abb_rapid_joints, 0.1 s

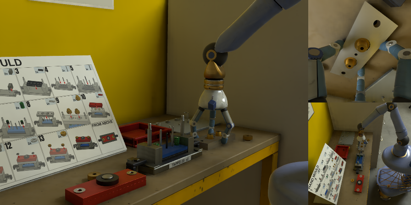R joints 36 28 39 114 -24 46 14, 473 -28 19, 1 0 -100, 100 6 1, 74, tips 0 -42 148, 39 27 146, -38 27 147. Torso joints 445. Base. Camera -137 834 295, 70 -70 -16, -71 -71 1
MoveAbsJ [35.9,27.8,39.1,114.0,-24.4,45.9,13.7], vmax, fine, tool0;
g_MoveTo 74.4;
Set_thumb [0.0,-42.3,147.7];
Set_index [38.6,26.9,146.3];
Set_middle [-37.7,26.8,146.6];
Set_torso [445.0];
Set_base [0.0,0.0,0.0];

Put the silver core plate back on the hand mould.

MoveAbsJ [36.7,26.8,39.8,114.0,-23.4,46.6,12.8], vmax, fine, tool0;
g_MoveTo 59.4;
Set_thumb [0.0,-4.5,133.7];
Set_index [24.8,-1.0,140.3];
Set_middle [-25.4,-1.0,141.1];
Set_base [0.0,0.1,0.0];
